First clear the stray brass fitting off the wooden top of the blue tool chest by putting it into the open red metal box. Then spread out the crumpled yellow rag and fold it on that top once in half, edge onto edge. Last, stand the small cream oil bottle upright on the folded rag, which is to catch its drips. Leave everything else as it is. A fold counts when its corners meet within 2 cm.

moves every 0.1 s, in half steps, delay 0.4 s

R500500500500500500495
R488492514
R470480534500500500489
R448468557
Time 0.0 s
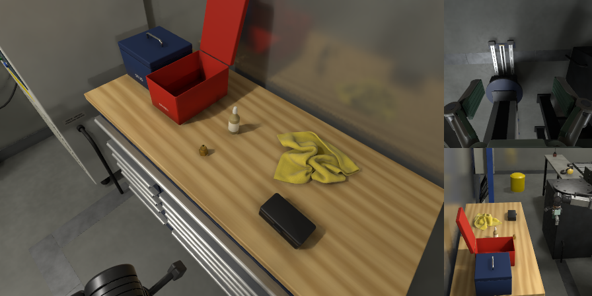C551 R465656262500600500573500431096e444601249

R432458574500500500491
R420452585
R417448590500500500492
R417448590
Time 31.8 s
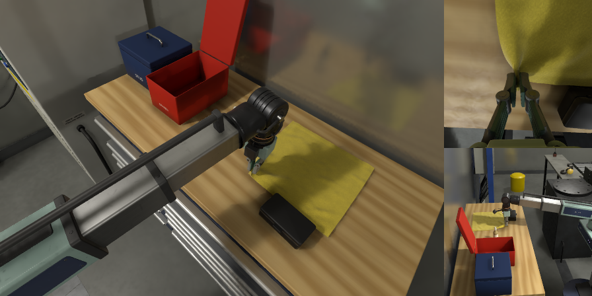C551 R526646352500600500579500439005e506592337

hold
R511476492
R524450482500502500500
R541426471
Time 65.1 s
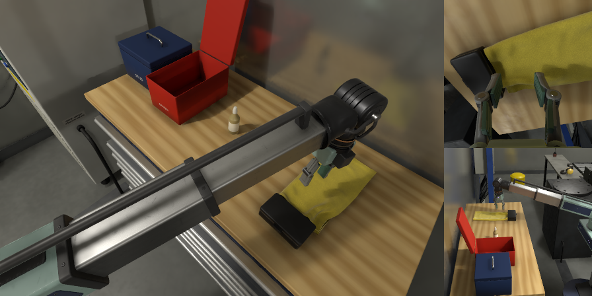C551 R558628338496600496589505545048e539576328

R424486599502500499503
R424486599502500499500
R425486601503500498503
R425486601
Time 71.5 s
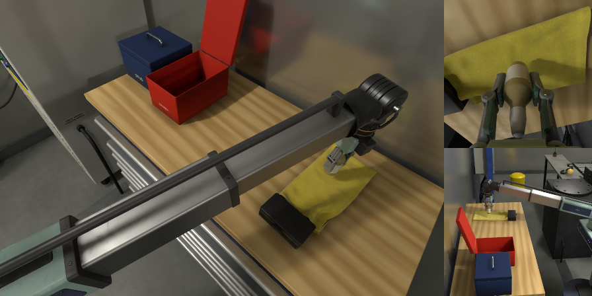C551 R584635345500600500589500545035e562581334

hold
hold
hold
hold
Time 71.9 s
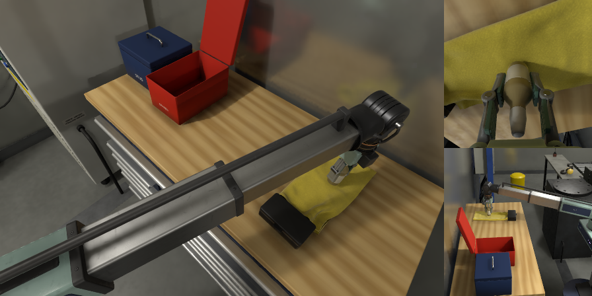C551 R585641344500600500589500545035e563587333

hold
R500500500500500500515
R500500500500500500507
hold
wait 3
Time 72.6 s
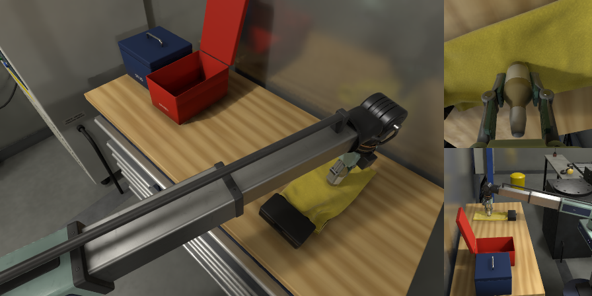C551 R585642344500600500589500545035e563588333

hold
hold
R500500500500500500520
hold
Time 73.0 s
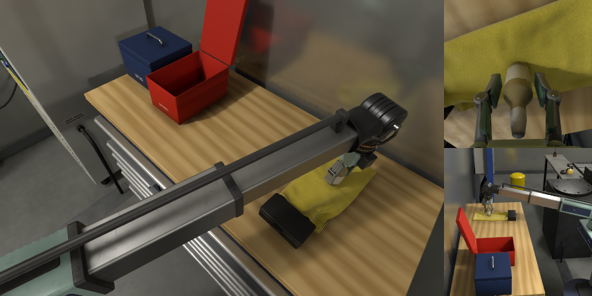C551 R585642344500600500589500545042e563588333

hold
hold
hold
hold
R500486500
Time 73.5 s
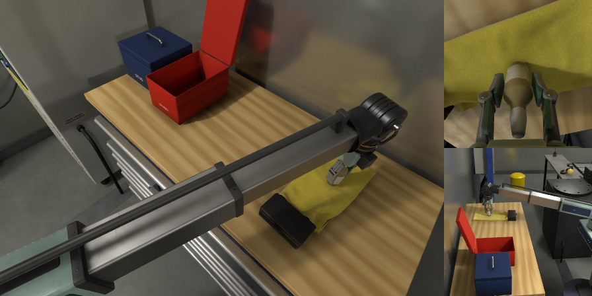C551 R585642344500600500589500545043e563588333

R500462500
R500436500
R500418500
R500408500
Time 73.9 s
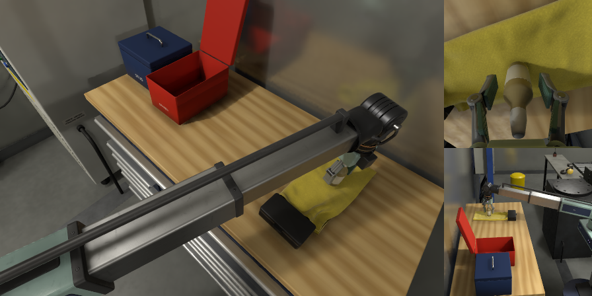C551 R585642344500600500589500545062e563588333

R497404500
R482410503
R456422507
R428436513
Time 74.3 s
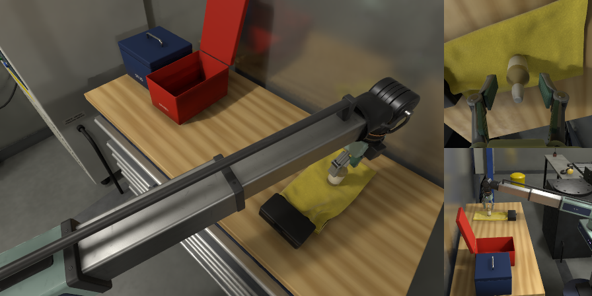C551 R585631344500600500589500545062e563580333

R406450516
R396458516
R394464517
R407468515
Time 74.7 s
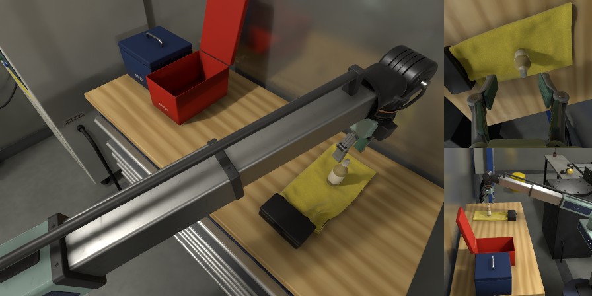C551 R580615345500600500589500545062e560565333

R425476512
R451484508
R475492503
R491496501
